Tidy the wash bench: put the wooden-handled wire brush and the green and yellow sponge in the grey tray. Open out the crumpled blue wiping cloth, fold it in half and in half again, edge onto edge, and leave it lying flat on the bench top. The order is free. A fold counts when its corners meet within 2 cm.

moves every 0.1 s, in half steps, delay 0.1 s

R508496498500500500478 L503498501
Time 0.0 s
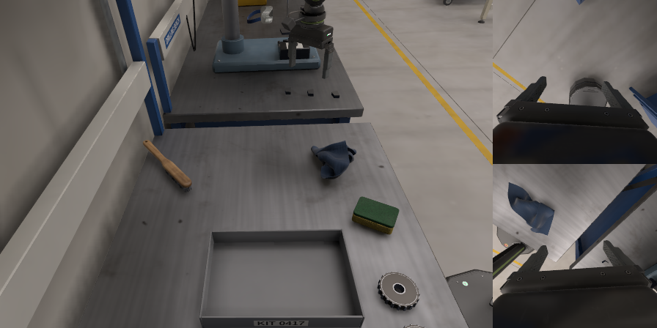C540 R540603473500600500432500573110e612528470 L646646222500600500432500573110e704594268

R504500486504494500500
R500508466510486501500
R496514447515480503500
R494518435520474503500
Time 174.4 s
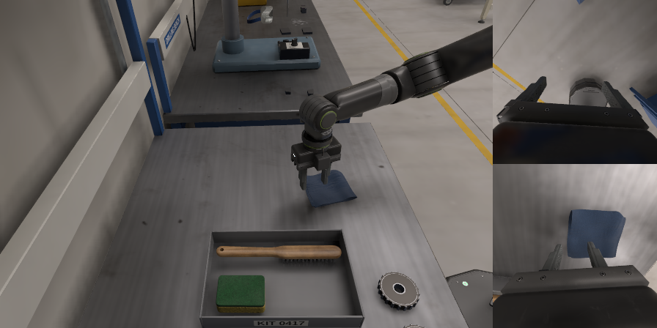C540 R536650402503600500597497525042e603589432 L646649222500600500432500573110e704597268

hold
hold
hold
hold
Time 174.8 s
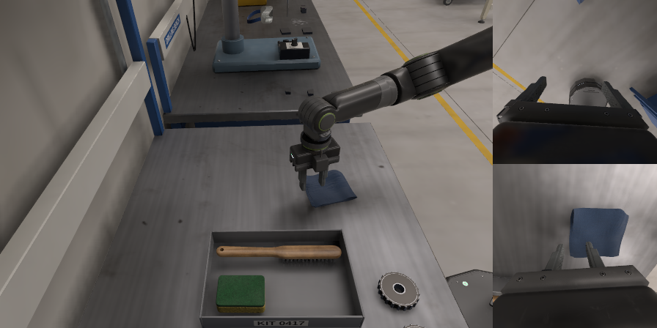C540 R535650402502600501597497523042e602589430 L646649223500600500432500573110e704597268

hold
hold
R504516503
R503532505
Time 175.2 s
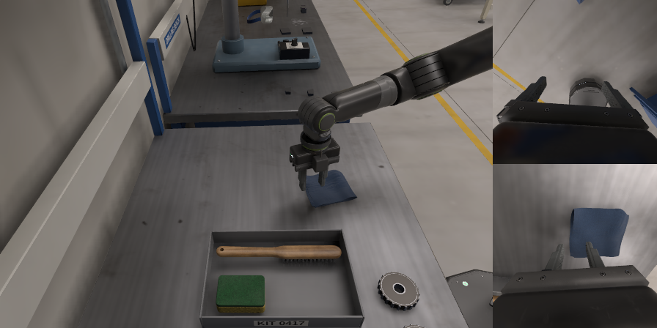C540 R535650402502600501597498524042e602589430 L646649222500600500432500573110e704597268

R502534504
R503526501
R504514500
R504502500500500500493
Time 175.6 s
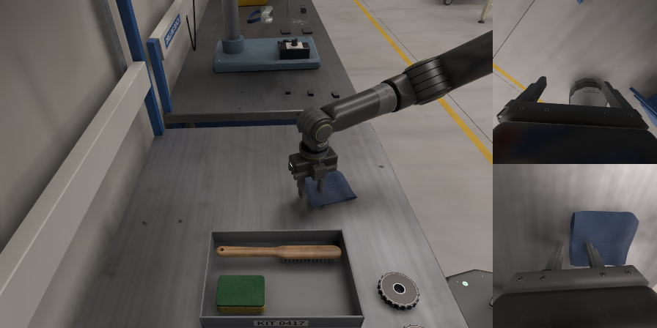C540 R535657403503600501597497524042e602591427 L646649222500600500432500573110e704597268

R507500501
R510500501500500500486
R513500502
R513500502500500500491
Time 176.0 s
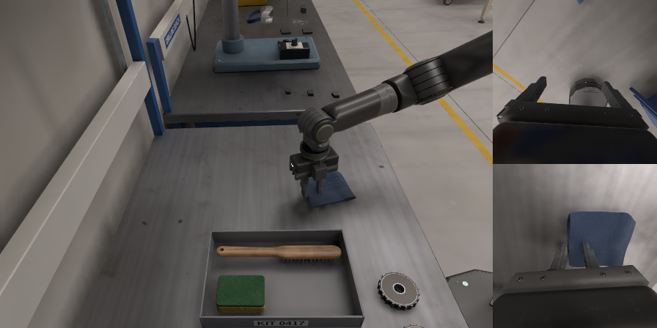C540 R536657403503600501597497524028e603591427 L646649222500600500432500573110e704597268

R513500502
R513500502499500498493
R513500502
R513502502502500499494
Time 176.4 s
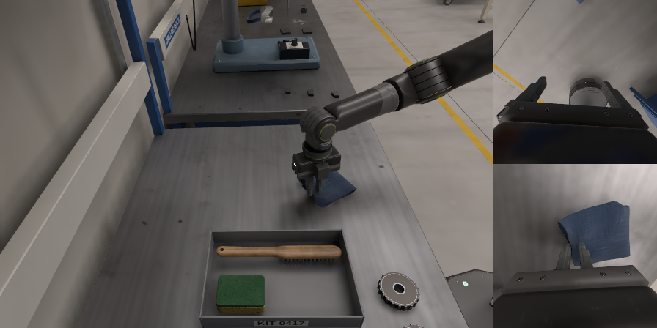C540 R537657403503600500597497524015e604592429 L646649222500600500432500573110e704597268

R514502504
R513504502499502498495
R511502503
R508502502
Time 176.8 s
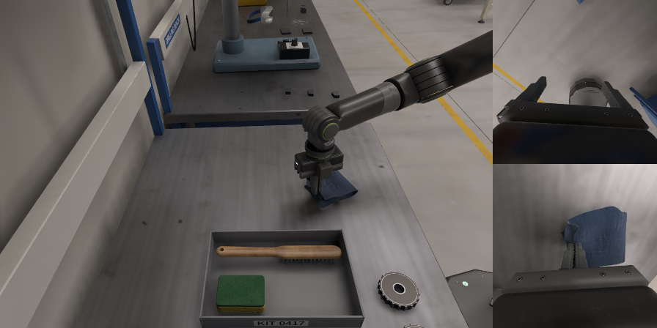C540 R539657403504600501597496523003e605592430 L647649222500600500432500573110e704597268

hold
hold
hold
R508490502
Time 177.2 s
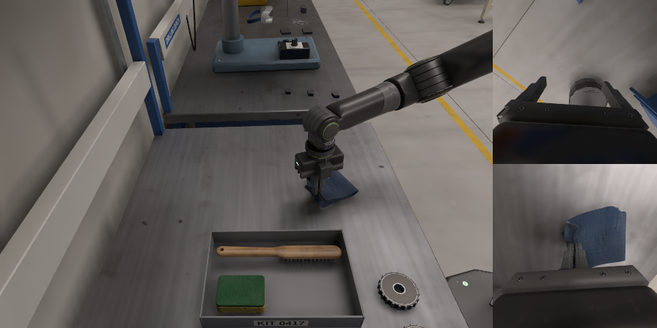C540 R539657404504600500597496523003e605592431 L646649222500600500432500573110e704597268

R511478503
R510474501501496502500
R511476499499490503500
R515478499499484503500
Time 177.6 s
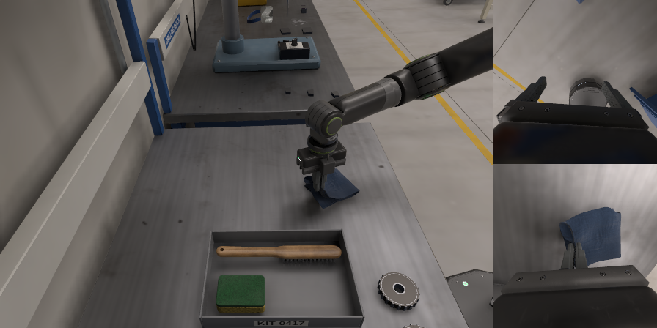C540 R540653404503600501597497526003e605591433 L646649223500600500432500573110e704597268

R515478499500478504500
R513482500497480504500
R511488499497486504500
R506492499499492503500
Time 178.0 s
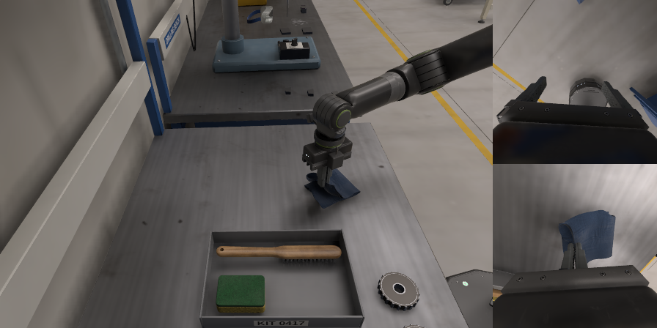C540 R543649404500600500592500539003e607590438 L646649222500600500432500573110e704597268

hold
hold
hold
hold
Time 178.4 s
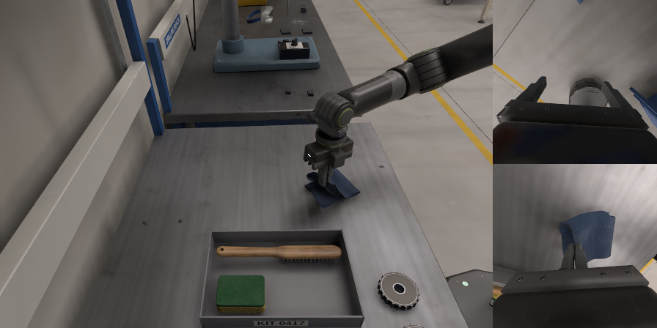C540 R543649403500600500591500541003e608590439 L646649222500600500432500573110e704597268

R502502492500494500500
R500508484500488500500
R498512483500488500500
R496512484500492500500
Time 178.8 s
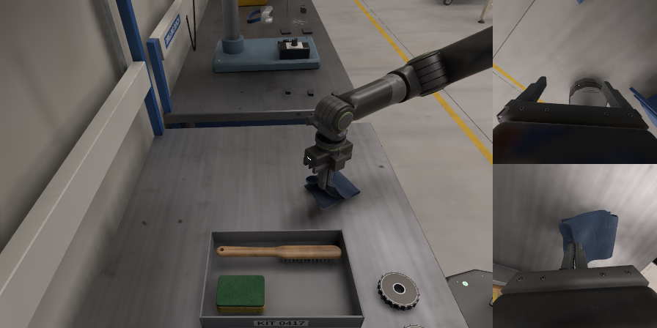C540 R542650401500600500589500546003e607591437 L646649222500600500432500573110e704597268

R496512489
R497514490
R499508494
hold
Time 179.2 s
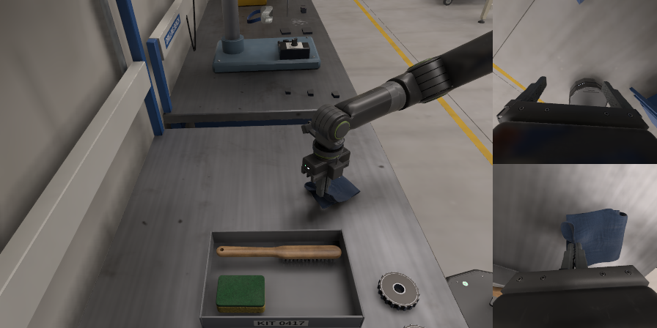C540 R541654398500600500588500548003e607593432 L646649222500600500432500573110e704597268

hold
hold
R498502505500502500500
R494508506
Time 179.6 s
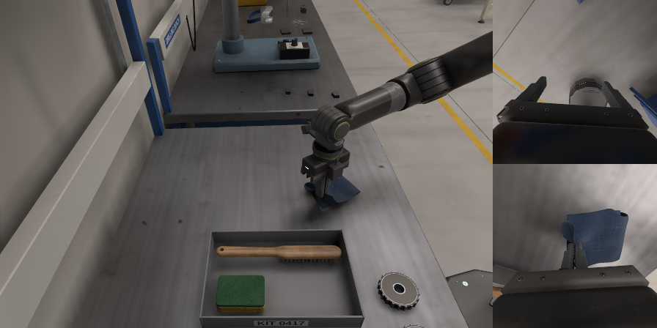C540 R541654399500600500588500548003e607593432 L646649222500600500432500573110e704597268

R495512503500502500500
R497514499
hold
R502500499501500502509
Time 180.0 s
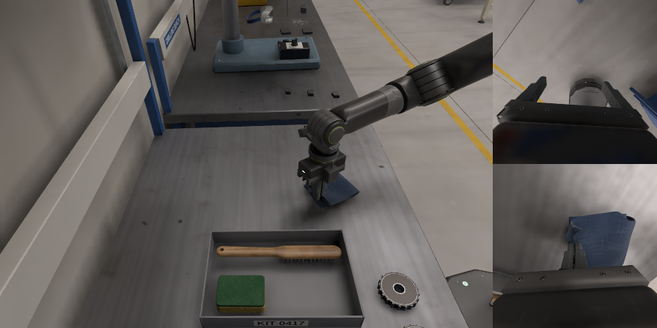C540 R539657399501600500588500547003e606594430 L646649222500600500432500573110e704597268

R499502498499500503500
R496500497497500504521
R494500497497500504500
R493500495499500503510
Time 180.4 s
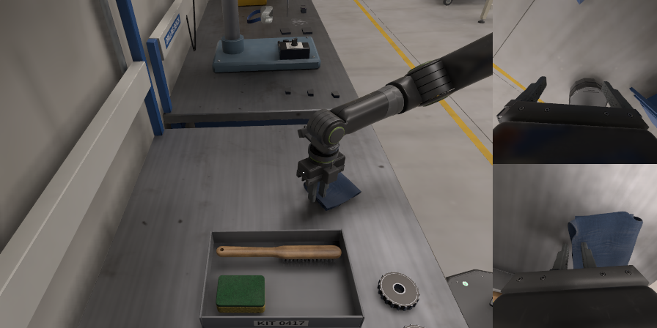C540 R538657398499600499588502547024e606594429 L646649222500600500432500573110e704597268

R493498495498500505500
R495498496498500505506
R495500496497500504500
R496500497497500504500
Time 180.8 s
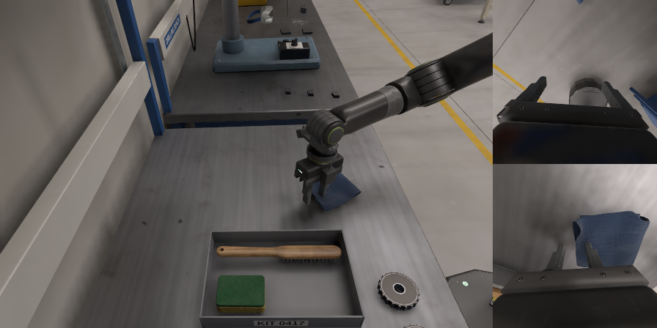C540 R536657397496600498588505547040e605593429 L646649222500600500432500573110e704597268

hold
hold
hold
R502482499
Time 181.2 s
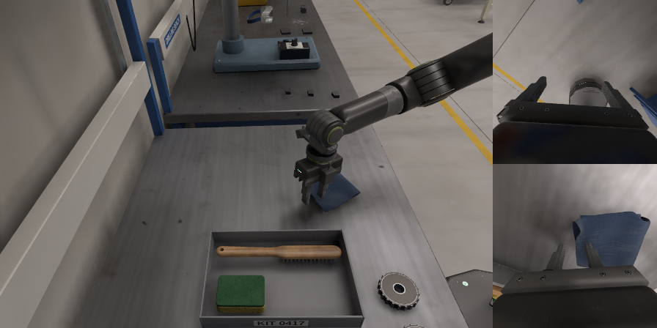C540 R535657397495600497588506547040e605593428 L646649222500600500432500573110e704597268

R503466501500500500505
R506460506
R512464509502498499500
R525474521505492493500
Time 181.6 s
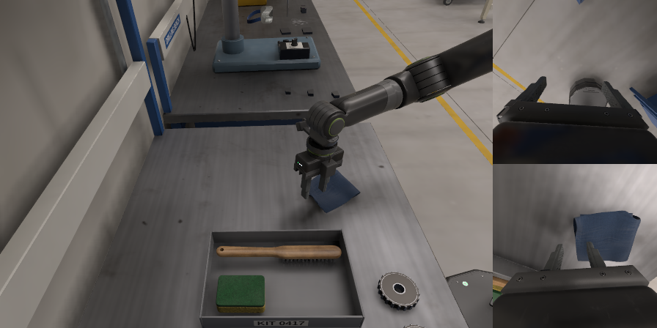C540 R535650398495600497588505547045e605592431 L646649222500600500432500573110e704597268

R537486530508488486500
R536494533509488484500
R530498527507490487500
R519498515503494494500
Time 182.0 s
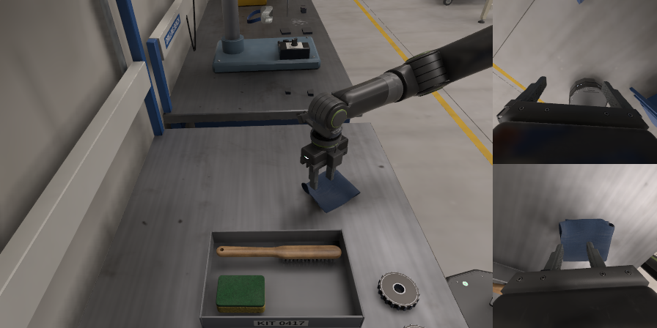C540 R542648404505600503584494554045e605590435 L646649222500600500432500573110e704597268

hold
hold
hold
hold
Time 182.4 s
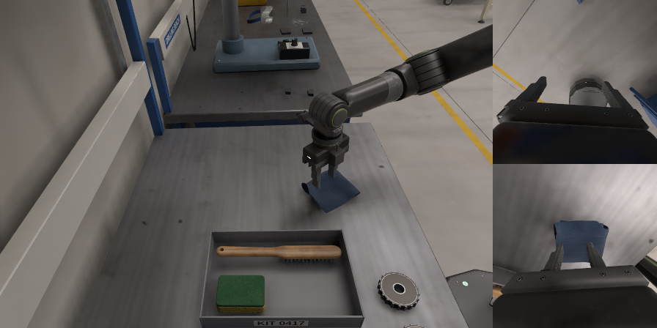C540 R543648405507600504583492556045e606590436 L646649222500600500432500573110e704597268

hold
hold
hold
R502498499500490500540
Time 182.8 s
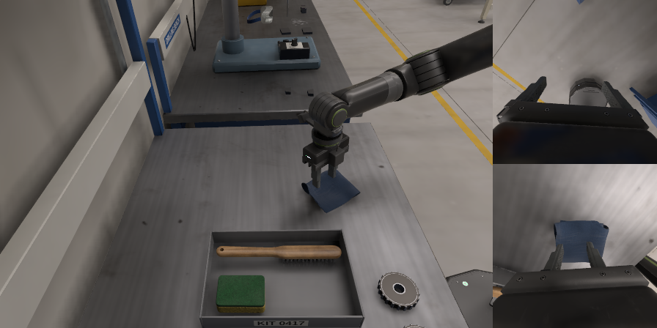C540 R543648405507600504583492556045e606590436 L646649222500600500432500573110e704597268

R501498497500480500540
R501498497498474501540
R498498496498470501540
R499496498498466501540
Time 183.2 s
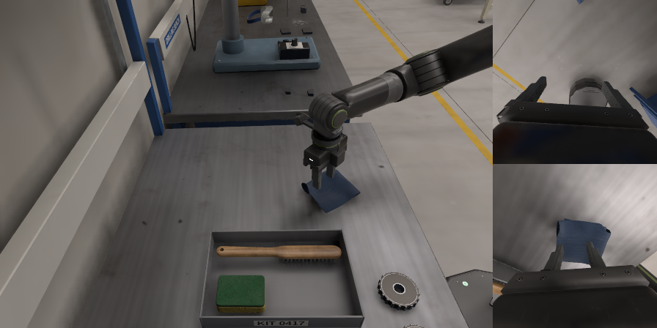C540 R543648404506600504573493568047e605590436 L646649222500600500432500573110e704597268

R500496496498464501540
R499498498498466501540
R498498496498466501527
R498498496496466502500
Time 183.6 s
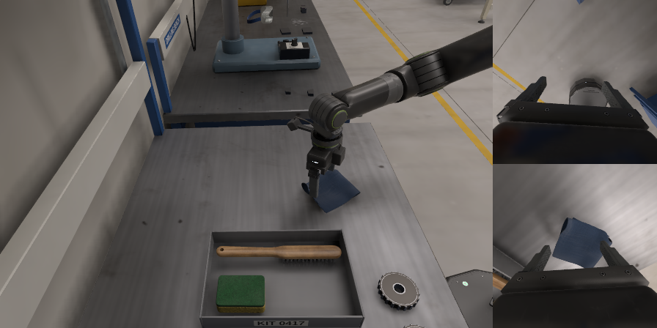C540 R542648404504600504552494585105e605590435 L646649222500600500432500573110e704597268

R500498496496466502500
R499496498498466501500
R499496498498466501500
R499498498498466501500
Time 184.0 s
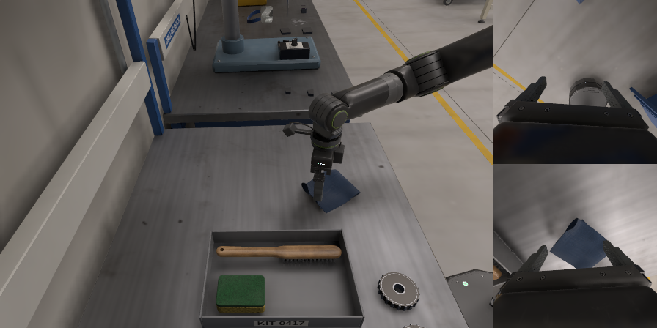C540 R541648403502600503528496596110e605590435 L646649222500600500432500573110e704597268

R501498497498466501500
R500498496498466501500
R498498496498466501500
R498496496498466501500
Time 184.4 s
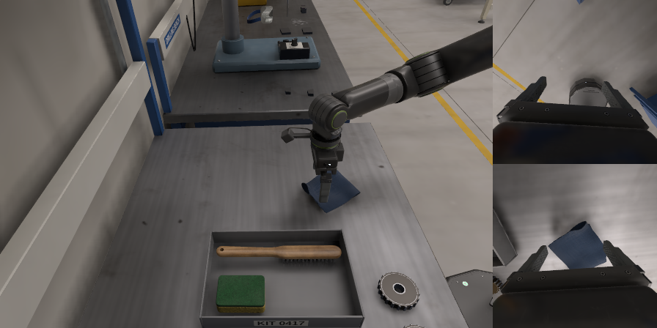C540 R540648402501600502501498600110e605590435 L646649222500600500432500573110e704597268

R499496498498466501500
R499498498498468501500
R501500497498468501500
R501506497498474501500
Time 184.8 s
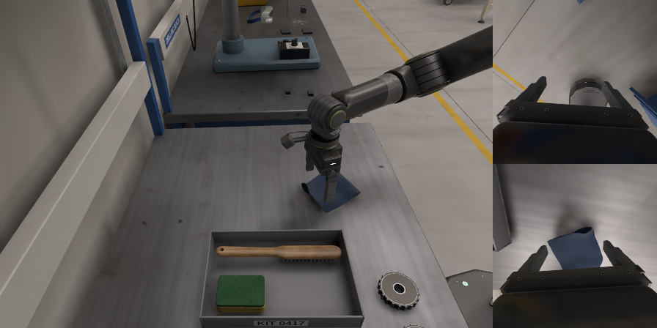C540 R539648402500600501475499597110e605590434 L646649222500600500432500573110e704597268

R502516499498482501500
R502528499
R503536501500498500500
R503532501
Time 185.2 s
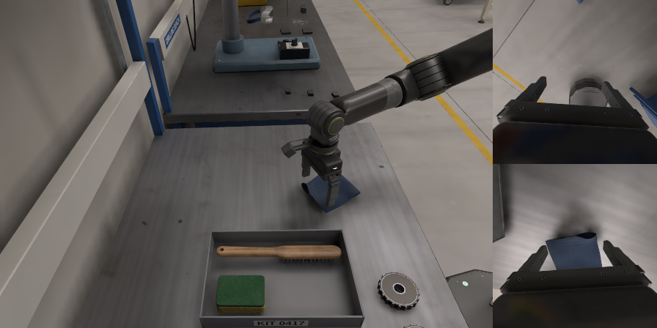C540 R538653401500600500464500593110e605591433 L646649222500600500432500573110e704597268

R504522500
R504510498
R504502500500500500496
R504504498
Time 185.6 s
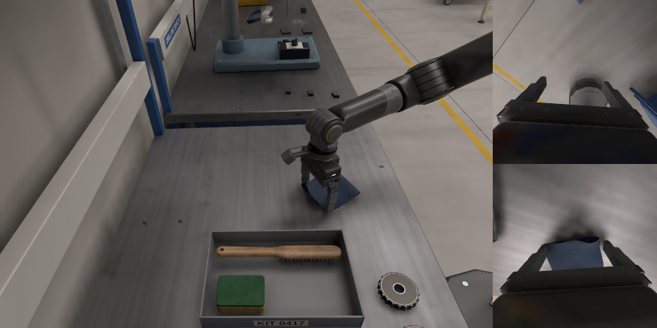C540 R538657401500600500464500593110e606593430 L647649222500600500432500573110e704597268

R503502496501500502492
R505502497
R507502496503502501488
R507502496
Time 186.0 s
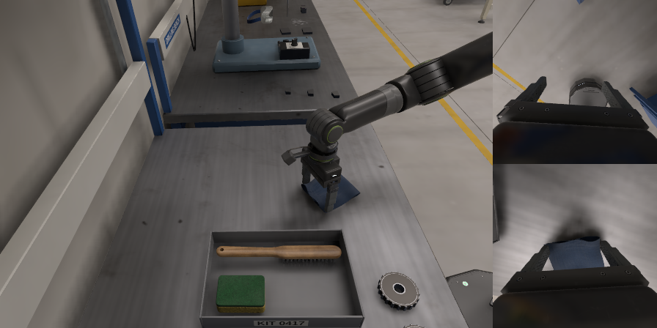C540 R539657400500600499464501593098e606593430 L646649222500600500432500573110e704597268

hold
hold
hold
hold
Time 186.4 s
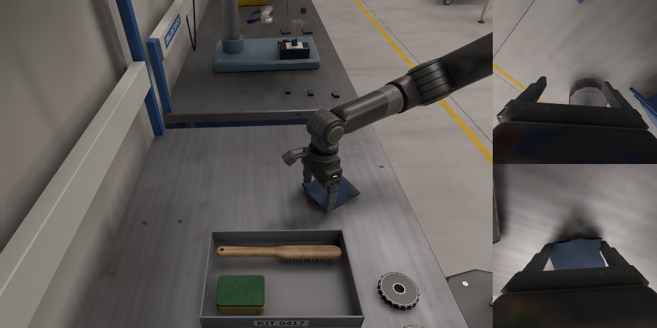C540 R539657400500600500464500593098e606594430 L646649222500600500432500573110e704597268

R504504503502500499506
R503502505502500499512
R502502508
R502502508
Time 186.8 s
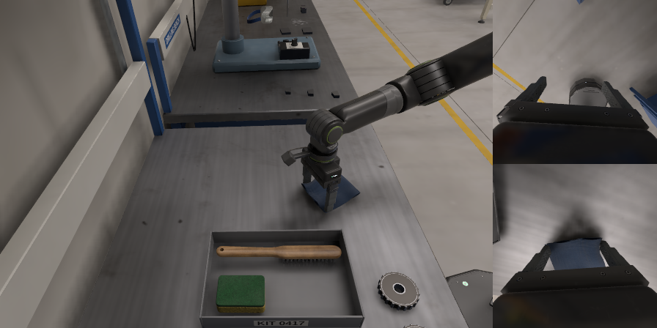C540 R539657400501600500464501593098e605593429 L646649222500600500432500573110e704597268

hold
R504498503
R504478503
R504456503501500502460
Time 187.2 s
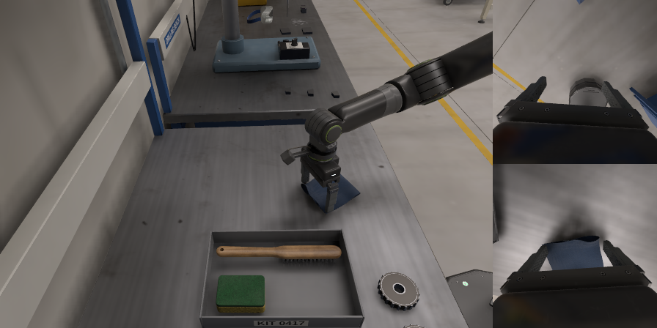C540 R538657401501600500464500593110e605593430 L646649222500600500432500573110e704597268

R499450503501500502460
R496456505501500502460
R498474501
R500490500500500500460
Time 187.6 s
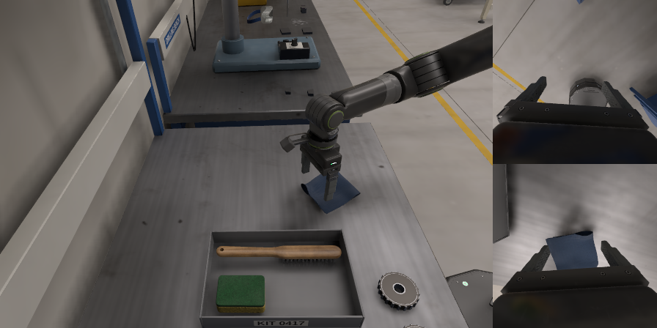C540 R537648402500600500464499593094e604590433 L646649223500600500432500573110e704597268

R502498499500500500460
R504498500500500500467
hold
hold
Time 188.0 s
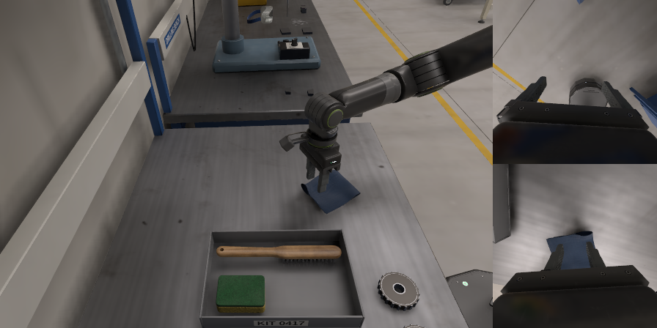C540 R537648402500600500464500593040e604589433 L646649222500600500432500573110e704597268

hold
R497512499
R495526498
R496526500
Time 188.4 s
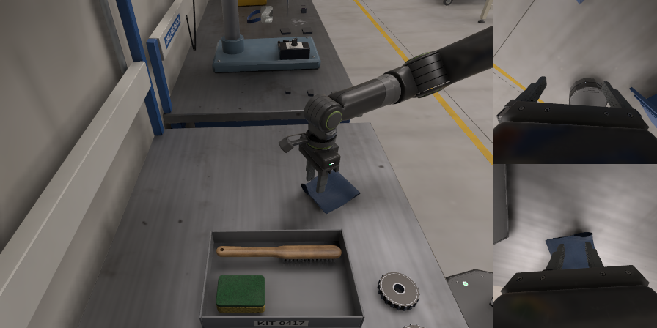C540 R537650402500600500464500593040e604590433 L646649222500600500432500573110e704597268

R498518505
R501512511
R500508513
R500504516
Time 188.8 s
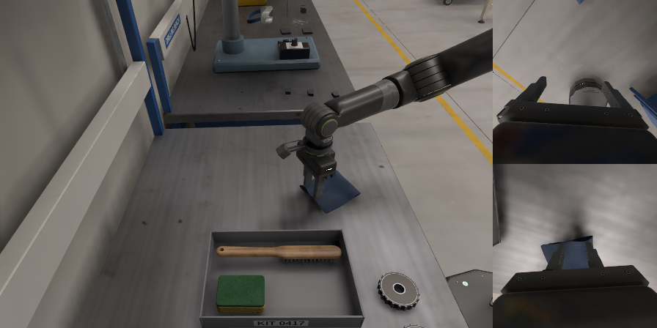C540 R536654403500600500464500593040e604591430 L646649222500600500432500573110e704597268

R500498513
R503482510
R505466504
R504460503
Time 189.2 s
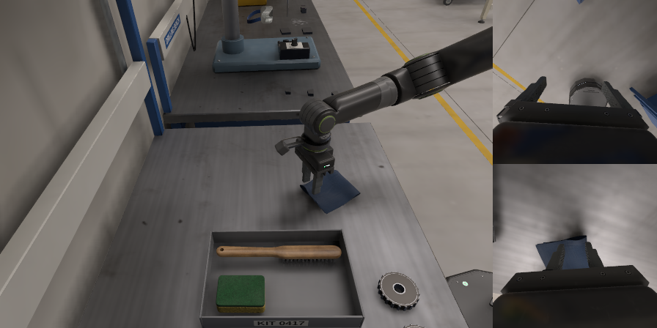C540 R535652405500600500464500593040e604590432 L646649222500600500432500573110e704597268

R504462503
R504476500
hold
hold
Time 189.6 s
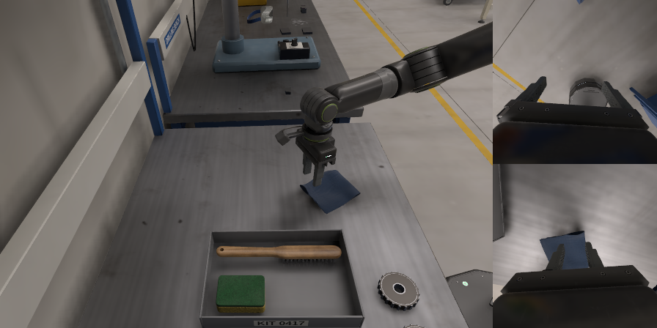C540 R535646406500600500464500593040e603587435 L646649222500600500432500573110e704597268

hold
R514502479509500504480
R523508458517500507500
R528510446520500507500
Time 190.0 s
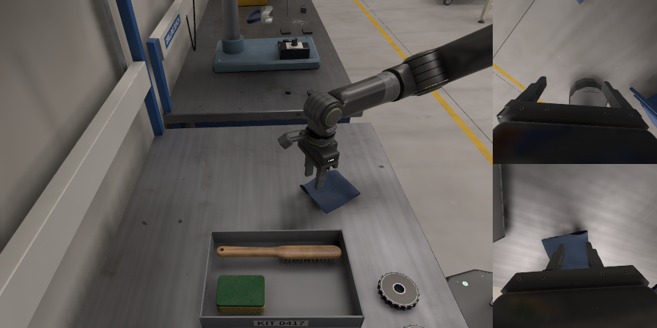C540 R537647403498600505464495593040e604589434 L646648223500600500432500573110e704597268

R528510444520500507500
R524516457517500507500
R515520474512500505500
R509524488
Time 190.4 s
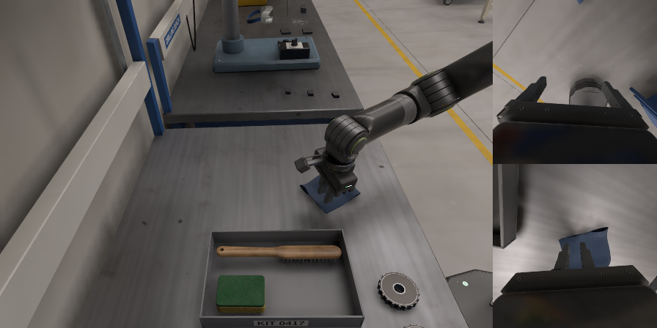C540 R542651392493598519465480591020e607597423 L646649222500600500432500573110e704597268

R505528497
R503522501
R503514501
hold
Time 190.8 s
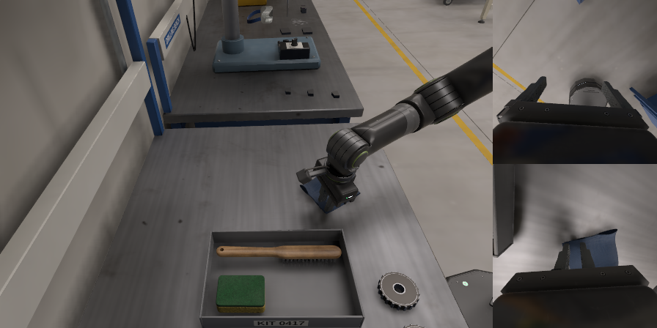C540 R542656391493598520465479591020e609600420 L646649223500600500432500573110e704597268

hold
R502502504
R500502509
R500502512
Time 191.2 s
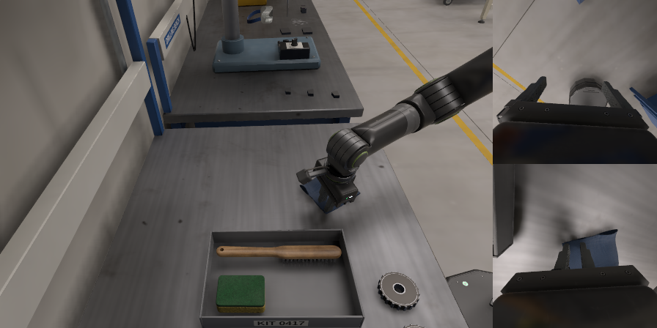C540 R542656391493598520465479591020e608600419 L647649222500600500432500573110e704597268

R501502511
R502502508
hold
hold
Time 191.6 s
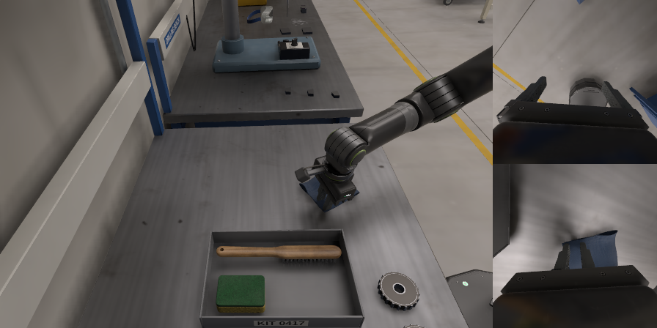C540 R541656393493598519465479591020e608600420 L646649222500600500432500573110e704597268

hold
R503482505
R499466507500504500500
R499472507498516501500
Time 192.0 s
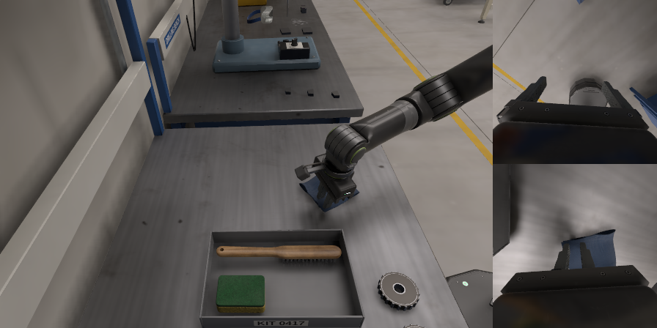C540 R541654393493598520465479591020e608599421 L646649222500600500432500573110e704597268

R500486504496528502500
R502492504495534503500
R502494504495536503522
R500496504496536502500
